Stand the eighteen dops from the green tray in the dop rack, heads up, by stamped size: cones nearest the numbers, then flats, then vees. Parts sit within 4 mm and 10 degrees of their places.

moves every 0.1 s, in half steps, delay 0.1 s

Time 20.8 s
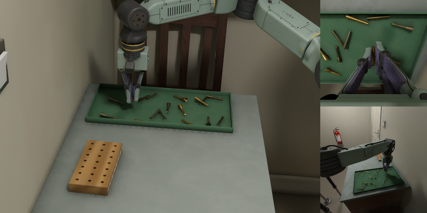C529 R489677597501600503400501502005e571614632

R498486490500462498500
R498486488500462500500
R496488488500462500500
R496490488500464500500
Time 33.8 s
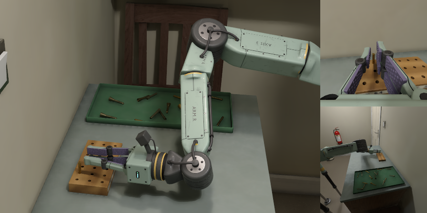C529 R469674510404507525525499597012e536625573

hold
hold
R498490500497500492508
R498482502493500485500
R501478506485502482500e508476527
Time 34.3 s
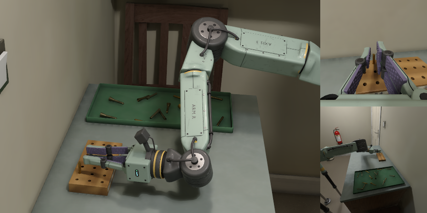C529 R469672511404513525526500597017e537623575

R504480510476504480500
R509480519470506479500
R515482530468506481500
R519486539468508481500
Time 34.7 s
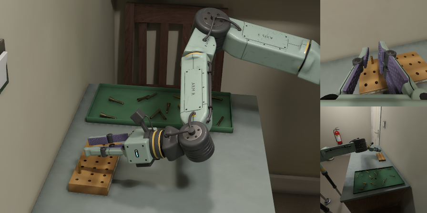C529 R471668515408532524530516594020e539620585

R520490547470510481500
R522492557472510478500
R522498561472510478500
R529502564472512478500e532506574
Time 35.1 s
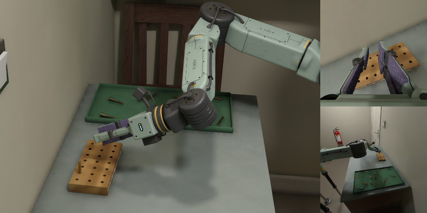C529 R476667526416551521540530586020e544622601

R535504565474514478500
R536502571476514476500
R534502573476516476500
R535502579476518476500
